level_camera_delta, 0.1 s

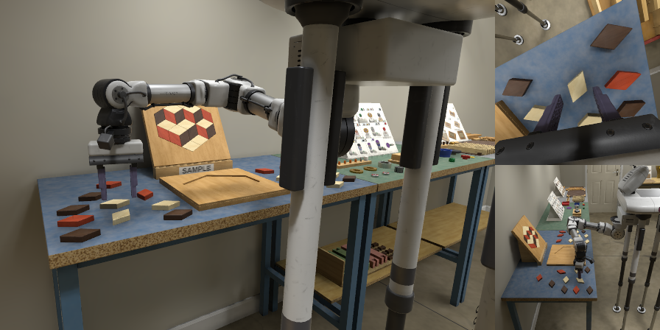R -292 232 720, 0 100 0, -92 0 -38, 52. Base. Camera 300, 1 21 98, 100 -2 0

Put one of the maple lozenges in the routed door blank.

R500509503500501500500 B500500500
